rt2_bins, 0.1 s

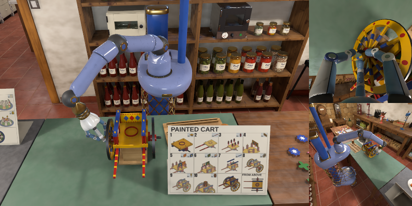R 534 -292 125, 0 39 -92, 0 92 39, 28, tips 0 -22 146, 19 11 147, -19 11 147. Base. Camera 1361 -47 937, -80 1 -60, 3 100 -2

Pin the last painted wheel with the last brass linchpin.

0 126 128 128 128 128 128 205 128 128 128 128 128 128 128 128 128 128 128 128
